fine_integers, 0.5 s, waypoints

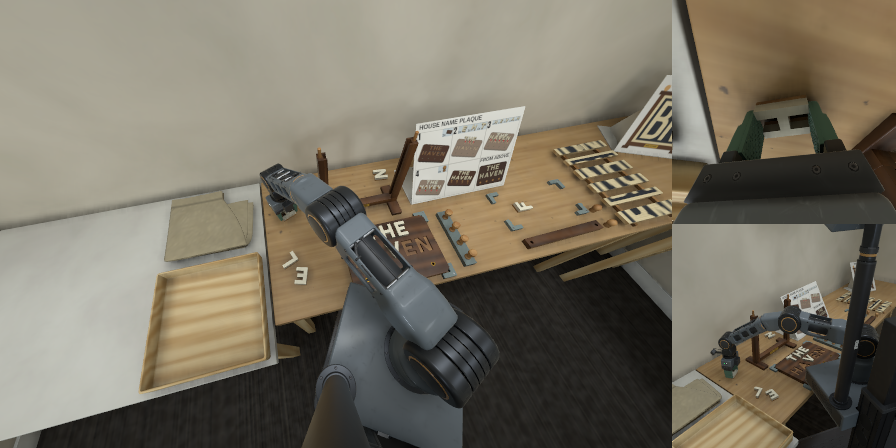R 405 504 772, -1 -1 -100, 82 -57 0, 55. Base. Head 17 60. Camera 4 186 1497, 48 14 -87, 28 -96 0
40468,50357,77243,27847,14501,-143,5511,0,0,0,2881,10476

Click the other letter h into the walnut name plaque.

40477,50394,79758,27854,14490,-130,4552,-19,0,0,2873,10475
